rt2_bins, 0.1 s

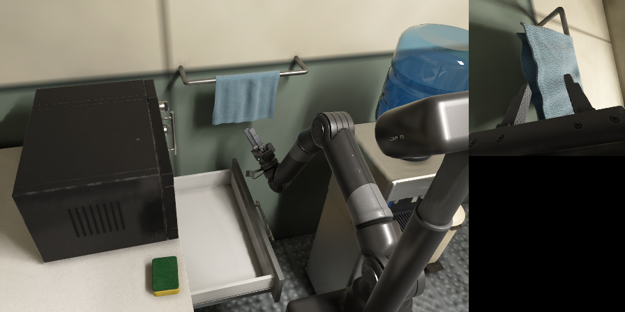R 736 159 953, 56 42 71, -79 1 61, 56. Camera -358 540 1824, 73 -22 -65, -25 -97 4

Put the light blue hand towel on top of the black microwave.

0 130 129 131 128 128 128 126
